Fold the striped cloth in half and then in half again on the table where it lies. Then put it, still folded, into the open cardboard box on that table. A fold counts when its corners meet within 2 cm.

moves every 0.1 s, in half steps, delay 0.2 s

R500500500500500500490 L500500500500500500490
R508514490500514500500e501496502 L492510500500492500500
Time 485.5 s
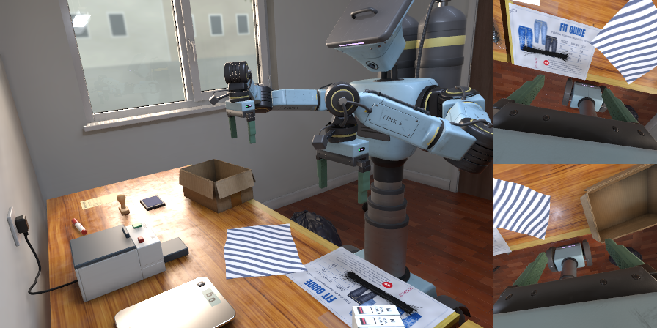C517 R491561520500600500448500585110e510536586 L548577429500600500448500585110e616552423

R519536476500538500486e502488499 L481524499500480500485e493496504
R527548468500552500500e503482497 L475536498500474500500e491492505
R528550466500556500490e504490491 L473536499500472500489e487490506
R528550466500556500500e502506483 L471534501500472500500e487492506
R529552468500556500489 L471536501500472500490e486494508
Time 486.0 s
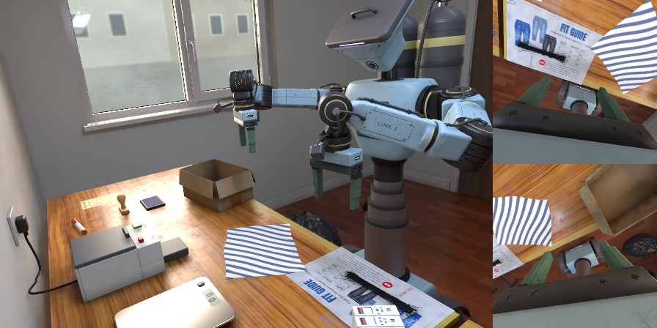C517 R495569515500600500475499597082e510534586 L544582428500600500436500577083e615551423

R529552468498556501500 L471536500501472502500e484498509
R529552468498558501491 L471538500501470502490
R527552468500558500500 L473538499500470500500
R524552467500556500491 L473536499500472500492
R524552467500556500500 L473534499498472501500
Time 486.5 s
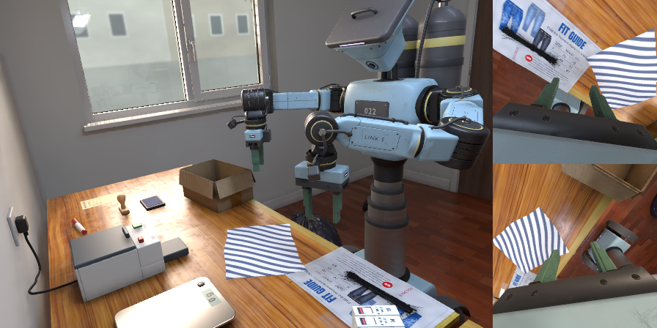C517 R503583506499600501529500596059e511538580 L536592429500600501417500556058e610551426

R525552469500556500492 L475534498498472501492
R523552469498556501500 L477534500500472500500
R521552470498556501492 L477532498500472500492
R521552472500556500500 L475532500500472500500
R522554473500554500496 L477536500501472502496
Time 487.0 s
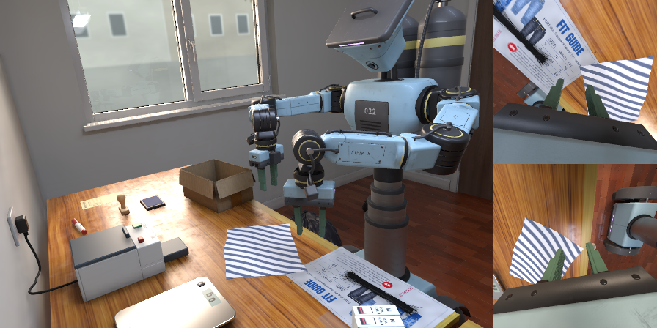C517 R509598497500600501574500567035e513545572 L529602428500600500405500531036e604555431

R522556475498554501500 L479542499499474502500
R520556476498552501500 L479544499498476501500
R519560476500548500500 L480550501500476500500
R517562477500544500500 L481556499500476500500
R514548484500532500500 L487546499500484500500
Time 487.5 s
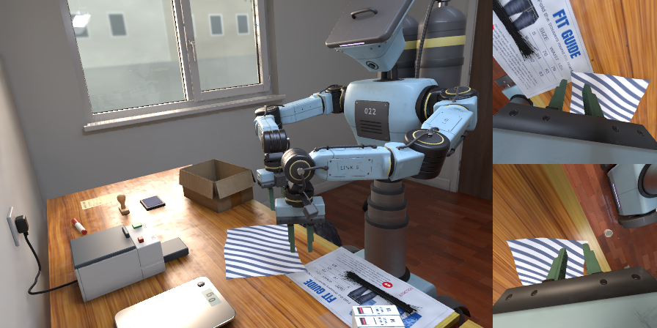C517 R515613490500600500597500522030e516553565 L523613428500600500400500506030e598559437

R505520495
hold
L500498500
R500500500500500500500
R499512498498502501500 L500514500
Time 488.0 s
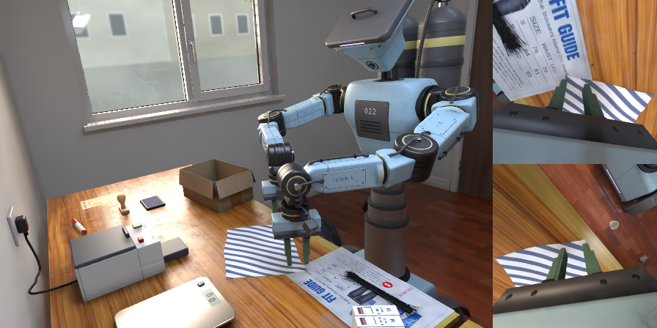C517 R517621487500600501600500504030e519559561 L521620428500600500400500497030e594562441

R501530496 L501534502
R501534496 L501538502
R501520496 L501522502
R499512498 L502514499
R499510498499500498495 L500512500500498500494
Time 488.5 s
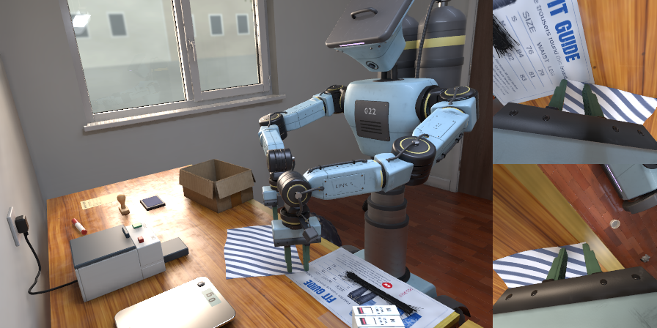C517 R517626487500600500600500503030e519561561 L521625429500600500400500497030e594564442

L500510500
R498508501500500500494 L498510499500500500495
R496508499
R494508500500500500496 L496508499500500500494
R492508500
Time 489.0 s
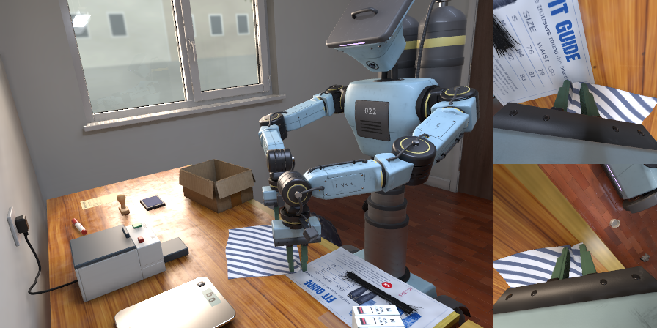C517 R517626486500600499600500503019e520561561 L521625429500600500400500497020e594565442

R492508500500500500494 L496508499500500500495
R492508500 L496508499
R494508502 L496508499
R494508502502500499497 L496508499500500500497
R492508500 L496508499500500500495
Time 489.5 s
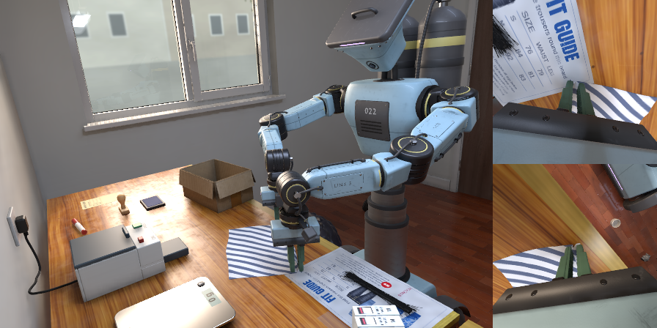C517 R516626486500600499600500503009e520561561 L520625429500600500400500497010e593564443

R492508500 L496508499
R492508502
R492506502 L495508497
hold
R494508502
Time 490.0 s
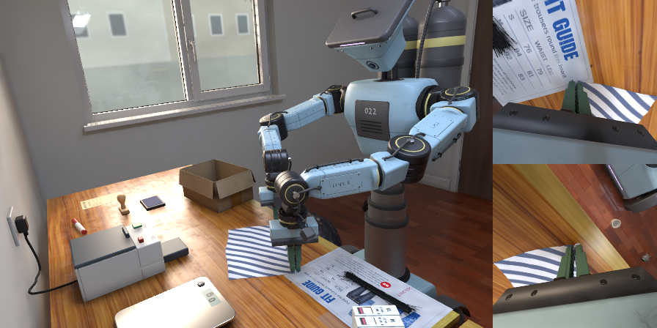C517 R515626486500600500600500503006e520561560 L519625429500600500400500497003e592564444

hold
hold
R499504502500498500500 L501506502500498500500
R501492512500490500500 L514492513500490500500
R505476526502480501500 L530476527502482499500
R508468531501476502500 L541470537500478500500
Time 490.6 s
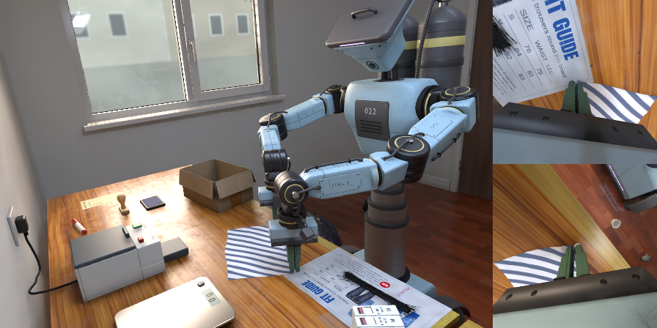C517 R514626487500600499600500504006e520561560 L519625429499600500400499495003e591564445

R511474532500478500500 L544474540500478500500
R510482537501480498500 L547482543502480499500
R510484537502482499500 L547486545502480499500
R512486536500482500500 L548488547501480498500
R511490534500482500500 L548488547501482498500e532506481
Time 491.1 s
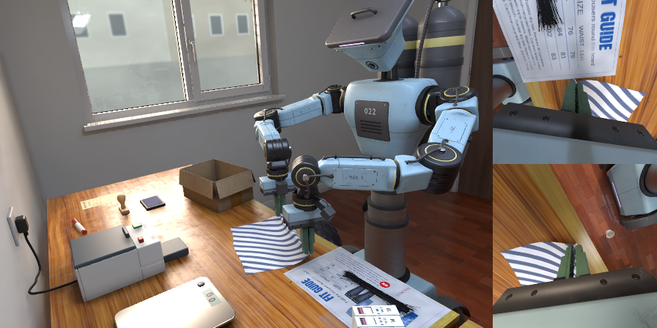C517 R517619496500600500597500524006e515557569 L530619440499600500403499476002e604567434

R511490532500482500500 L548490547502482499500e532504481
R511490532502480499500 L547490545500480500500
R511492532501482498500 L543490546500480500500
R511492532499482498500 L542492549501482498500
R513492532500482500500 L544492548501482498500
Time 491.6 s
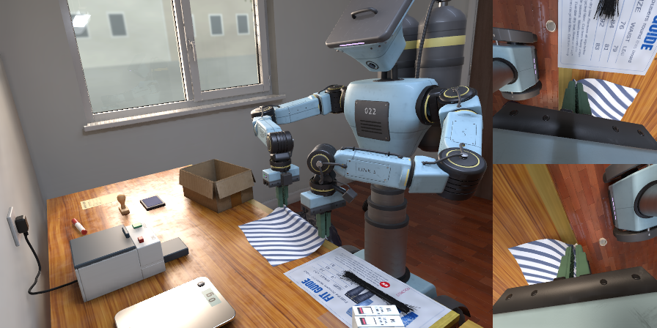C517 R520616505500600500591500541006e512555578 L543616452499600500409499459002e613570429

R512492530500482500500 L542492542500482500500
R507494519500490500490 L528494526
R502498506
R498500501502500499500 L500502500501500498500
hold
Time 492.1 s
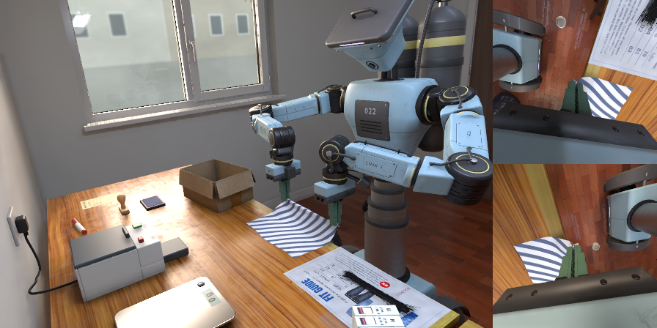C517 R522614512500600500585500553002e510554585 L553614462499600500415499447002e618573427

R500500500
hold
hold
R477492485 L476492486
R453486473500502500500 L452484474500502500500
R444492469500504500500 L442490470
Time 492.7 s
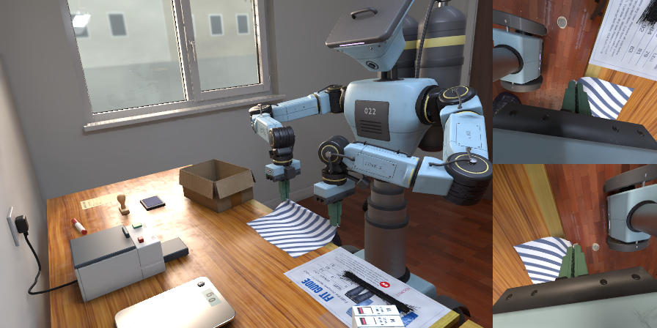C517 R522614511500600500585500553002e510554585 L552614462500600500415500447002e618573427

R447502471 L443502472500502500500
R451516472498502501500 L447516471498502501500
R453530473498502501500 L451526472499502502500
R461534479 L459532478
R469532484 L467532484e479498514
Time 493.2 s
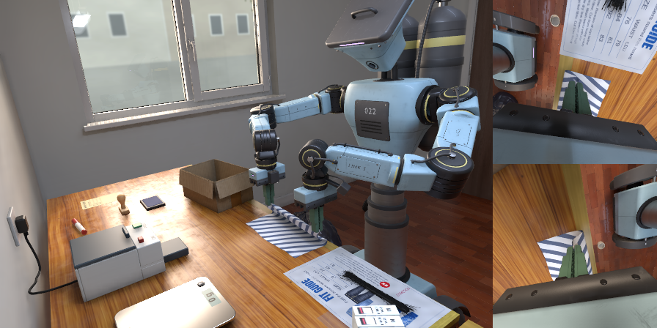C517 R507615503501600500586500551002e512554579 L537615454500600500414500449002e608570432

R476532488 L474532488
R481530493500502500514 L480528489500502500513
R490518494 L490518494
hold
hold
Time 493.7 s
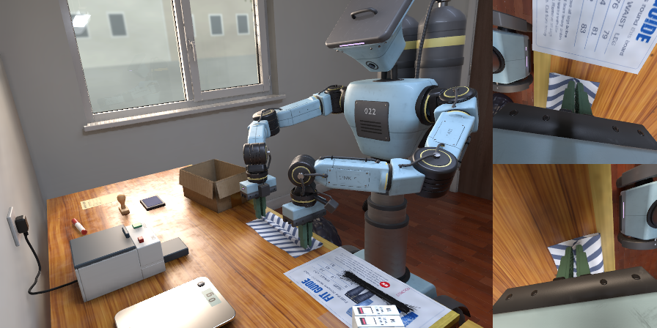C517 R500623500500600500586500550014e514558573 L529623450500600501414500450011e603571436

R502498499501500502522 L502500501498498501523
R506496500 L503496505
R513494501500500500526 L505494509500500500526
R513496501 L505496511
R510500499 L505500509
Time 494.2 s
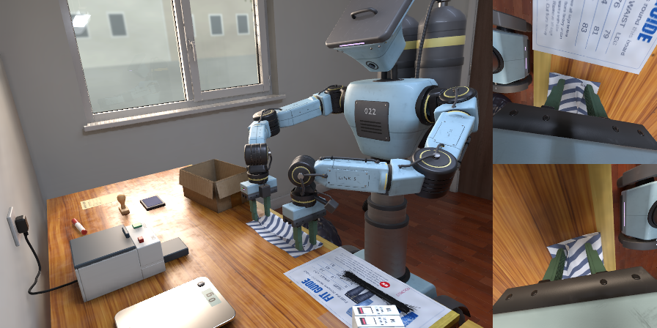C517 R501623500500600500586500550045e514558572 L530623451500600500414500449045e603571436

R501508498498500501500 L499508502
R490514492 L490512494499500502500
R473510484499500502500 L474510486
R460502473499500504500 L459504478499500504500
R450498470497500505500 L452498474497500505500
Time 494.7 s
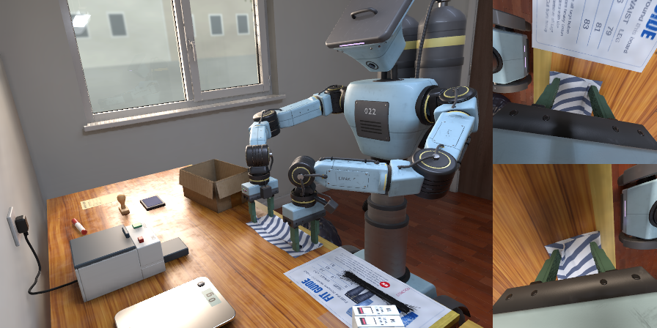C517 R501625499499600499587501550056e514559572 L529624451499600499414499449056e603572437

R448496468497500505500 L450496470497500505500
R449496470497500505500 L449496470497500505500
R450494470497500505500 L450492470497500505500
R458476474 L458474476
R470460481 L468458482499500502500
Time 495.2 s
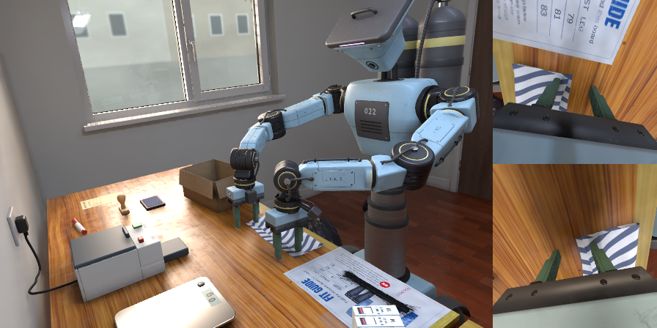C517 R487624490496600497586505550056e519558561 L515624444495600498414495449056e594568444

R483468490499500502500 L483468490
hold
L500500500498500501500
hold
L500500500
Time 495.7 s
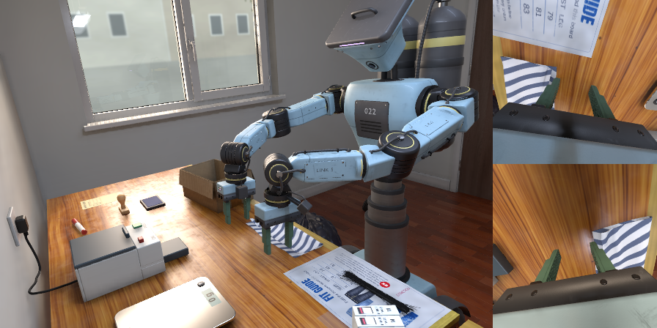C517 R482618487494600496586507550056e522555553 L510617440494600497414493449056e587562449

hold
hold
R524504520505498495460 L526506512505500495460
R546510540507498488460 L551514521508500490460
R544514542507500488462 L554520523507500488460e532522471
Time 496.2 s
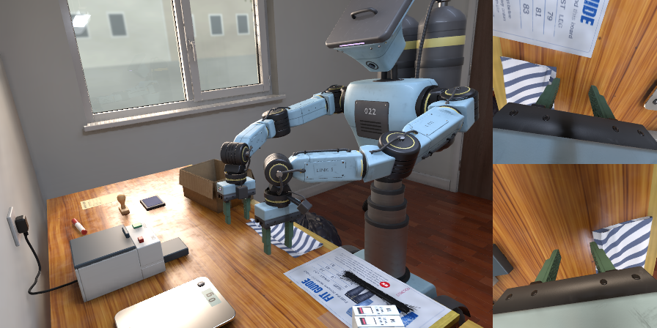C517 R482618487494600497586507550056e522555554 L510617441494600497414493449056e588562449

R535516532508500490500 L542518518506500490473e521514480
R522512519504500493500 L525514510504500493500e512508491
hold
hold
hold
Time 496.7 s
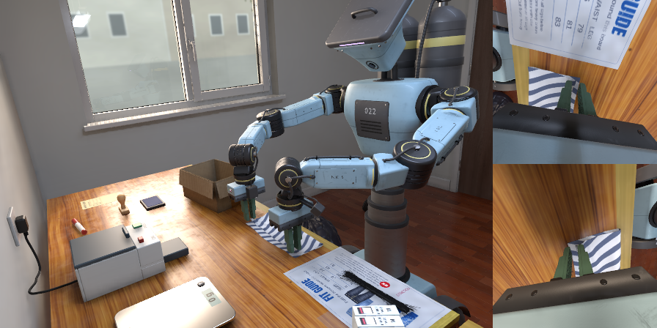C517 R492621496503600502586497551013e517557564 L521622445503600502414503449013e594567443

hold
hold
R500504500 L500502500
R499518498 L502516499
R499532496 L502528499
R499528496 L502524499
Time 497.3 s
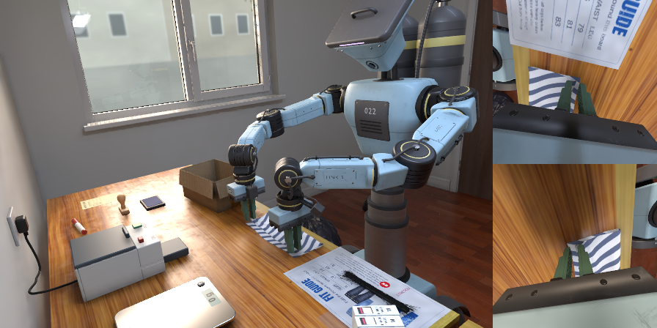C517 R492622496503600502586496551013e517557564 L521622445503600502414503449013e594567443

R501514498 L501512502
R502510499 L501510502
R500510500500500500496 L500508500500500500497
R499508498
R497508497500500500497 L498508499500500500497
